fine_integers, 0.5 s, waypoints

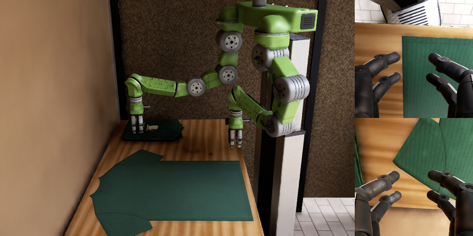R 553 -275 961, 0 0 -100, 24 97 0, 42, tips 18 -29 147, 18 29 147, -18 29 147, -18 -29 147. L 117 -19 919, 0 0 -100, 32 95 0, 42, tips 18 29 147, 18 -29 147, -18 -29 147, -18 29 147. Base. Camera 864 1490 1731, -27 -89 -37, -95 30 -3
55324,-27507,96065,3846,31173,-12,4187,1842,-2870,14652,1842,2917,14650,-1842,2916,14650,-1842,-2916,14650,11736,-1900,91900,5115,30967,5,4197,1842,2910,14682,1842,-2887,14668,-1842,-2888,14668,-1842,2889,14668,0,0,0

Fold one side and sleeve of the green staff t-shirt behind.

53819,-28598,92517,5255,31018,21,4192,1842,-2867,14657,1842,2930,14644,-1842,2929,14644,-1842,-2929,14644,11721,-1758,91864,5286,30938,46,4216,1842,2888,14678,1842,-2923,14675,-1842,-2924,14675,-1842,2925,14674,8,1,0
